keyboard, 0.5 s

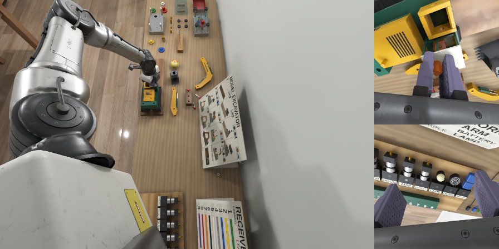R 30 726 -314, -1 100 -2, 50 -1 -86, 94. L -190 787 554, -1 100 0, 46 0 89, 13. Base. Head 61 69. Camera 937, 0 93 36, 100 0 0

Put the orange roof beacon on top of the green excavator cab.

L> a1 z14
